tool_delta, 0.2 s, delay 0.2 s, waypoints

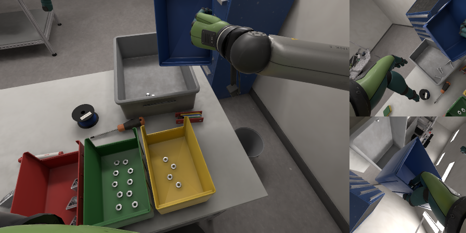R 100 278 493, 30 21 93, -95 13 28, 0, tips 15 38 124, 21 50 125, 7 50 123, -11 50 120, -27 48 108. L -217 146 397, 0 100 0, -8 0 -100, 96, tips 15 12 123, 21 -106 124, 4 -106 125, -13 -107 122, -28 -104 102. Camera 590, 0 82 57, 100 0 0

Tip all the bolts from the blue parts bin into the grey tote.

R515456453479527494500t503529486i499491496m498489494r500495497l500498499 L500500500500500500500
